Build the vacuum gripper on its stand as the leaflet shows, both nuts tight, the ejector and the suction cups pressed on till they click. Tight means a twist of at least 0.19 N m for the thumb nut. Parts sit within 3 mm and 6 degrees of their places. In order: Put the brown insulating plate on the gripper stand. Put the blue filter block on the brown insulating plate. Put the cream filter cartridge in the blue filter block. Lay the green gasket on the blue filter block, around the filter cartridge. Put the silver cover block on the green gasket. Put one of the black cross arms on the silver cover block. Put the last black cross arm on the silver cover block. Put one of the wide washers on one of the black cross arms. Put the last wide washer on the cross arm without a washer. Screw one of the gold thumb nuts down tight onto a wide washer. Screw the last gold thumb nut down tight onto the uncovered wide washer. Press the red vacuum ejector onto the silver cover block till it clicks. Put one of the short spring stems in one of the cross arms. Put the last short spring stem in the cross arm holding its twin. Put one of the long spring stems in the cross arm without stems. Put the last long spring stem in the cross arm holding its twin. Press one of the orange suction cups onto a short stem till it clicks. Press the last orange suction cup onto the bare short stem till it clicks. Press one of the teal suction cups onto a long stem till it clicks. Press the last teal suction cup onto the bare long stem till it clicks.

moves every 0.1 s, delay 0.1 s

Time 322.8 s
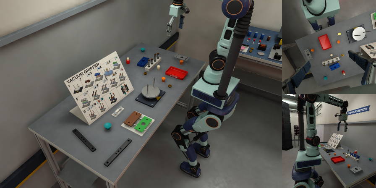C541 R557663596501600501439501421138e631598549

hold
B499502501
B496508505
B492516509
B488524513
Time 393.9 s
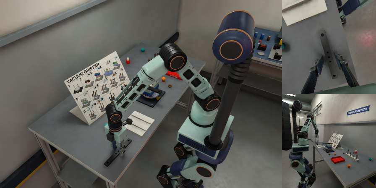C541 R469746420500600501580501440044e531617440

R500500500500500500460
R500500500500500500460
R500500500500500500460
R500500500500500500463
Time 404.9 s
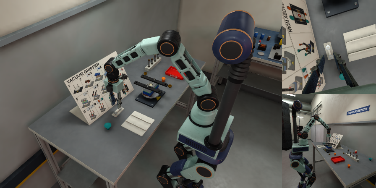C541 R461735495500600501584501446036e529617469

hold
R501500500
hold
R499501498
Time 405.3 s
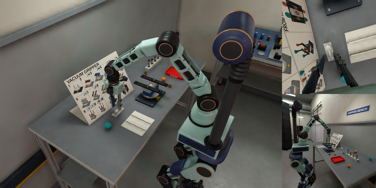C541 R461736495499600501584501446036e529617469

R496506491
R493511484
R495516487
R498517494e491507496
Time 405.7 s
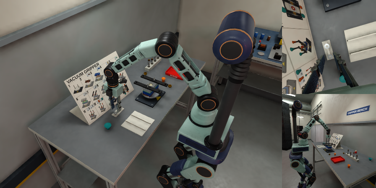C541 R459740490499600501584501446036e526619467

R500511499
hold
hold
R500500499499499500464
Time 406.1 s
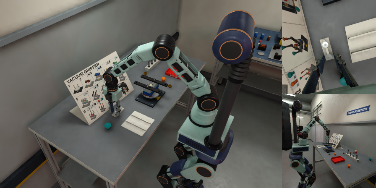C541 R459743490499600501584501446036e525620467

R500500499
R500500500500500500500
hold
hold
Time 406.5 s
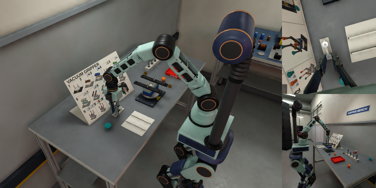C541 R459743489499600501584501446021e525620467

hold
hold
hold
R501486501500502500500
R504472503500504500500
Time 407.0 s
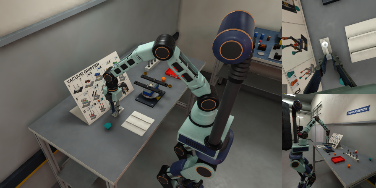C541 R459741490499600501584501445021e526619467

R511467507500511500500
R518471511500518500500
R527476517500525499500
R535477523500531499500
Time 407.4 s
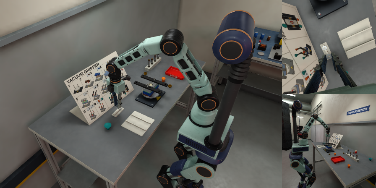C541 R467728495499600501567502425021e536612465

R539479526500533500500
R541479527500533499500
R542477529499533499500
R540477530499533499500
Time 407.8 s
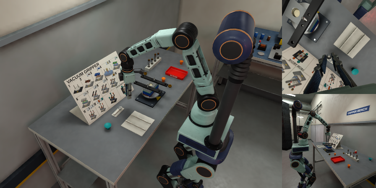C541 R484719506499600501523501403021e549605466

R541476529500533499500
R540475528500533499500
R536477525500532499500
R531482522500531499500
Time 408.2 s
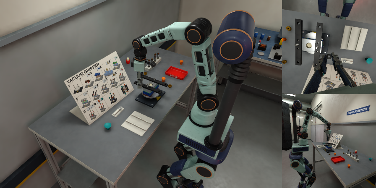C541 R501708518499600500473500404021e562601466

R524494517500524499500
R518505513500516499500
R509514507500508499500
R505517503501505499500
